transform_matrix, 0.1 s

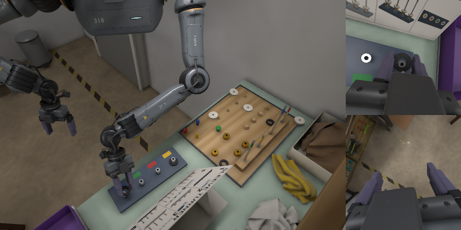R 303 -302 893, 25 -5 -97, -18 -98 0, 94. L 553 -36 833, 65 14 -75, 52 -80 30, 38. Base. Camera 874 127 1632, -63 4 -77, 9 100 -2
right matrix: 0.952 -0.176 0.251 0.303 -0.169 -0.984 -0.047 -0.302 0.255 0.002 -0.967 0.893; gripper: 0.094
left matrix: 0.559 0.520 0.646 0.553 0.586 -0.799 0.137 -0.036 0.587 0.302 -0.751 0.833; gripper: 0.038
base: 0.000 0.000 0.000

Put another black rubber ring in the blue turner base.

right matrix: 0.952 -0.175 0.250 0.303 -0.169 -0.985 -0.045 -0.301 0.254 0.000 -0.967 0.893
left matrix: 0.564 0.506 0.652 0.556 0.580 -0.805 0.124 -0.043 0.588 0.309 -0.748 0.823; gripper: 0.028
